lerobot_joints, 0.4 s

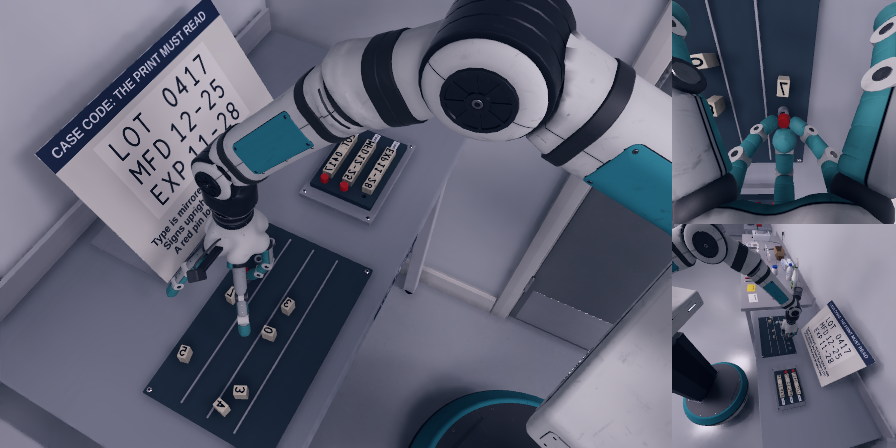R joints -24 62 77 8 41 52, 626 277 38, -3 8 -100, 83 -55 -7, 87, tips 0 -119 127, 112 -36 129, 8 12 146, 13 -17 94, -13 -6 147. Torso joints 855. Base. Camera 194 454 849, 41 -37 -83, -66 -75 0
{"j1.pos": -24.0, "j2.pos": 61.7, "j3.pos": 77.1, "j4.pos": 7.6, "j5.pos": 40.9, "j6.pos": 51.9, "grip.pos": 55, "thumb_x.pos": 0.0, "thumb_y.pos": -118.6, "thumb_z.pos": 126.9, "index_x.pos": 111.8, "index_y.pos": -36.3, "index_z.pos": 129.3, "middle_x.pos": 8.0, "middle_y.pos": 12.3, "middle_z.pos": 146.5, "ring_x.pos": 12.6, "ring_y.pos": -16.7, "ring_z.pos": 93.7, "little_x.pos": -13.2, "little_y.pos": -5.8, "little_z.pos": 147.3, "t1.pos": 855.0, "forward.pos": 0.0, "left.pos": 0.0, "turn_left.pos": 0.0}

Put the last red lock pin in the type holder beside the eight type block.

{"j1.pos": -21.2, "j2.pos": 55.7, "j3.pos": 82.7, "j4.pos": 7.6, "j5.pos": 41.7, "j6.pos": 49.1, "grip.pos": 45, "thumb_x.pos": 0.0, "thumb_y.pos": -118.7, "thumb_z.pos": 126.8, "index_x.pos": 111.6, "index_y.pos": -36.7, "index_z.pos": 129.5, "middle_x.pos": 2.6, "middle_y.pos": 7.1, "middle_z.pos": 142.8, "ring_x.pos": 12.6, "ring_y.pos": -16.8, "ring_z.pos": 94.2, "little_x.pos": -6.7, "little_y.pos": -1.4, "little_z.pos": 143.5, "t1.pos": 855.0, "forward.pos": -0.2, "left.pos": -0.1, "turn_left.pos": 0.0}
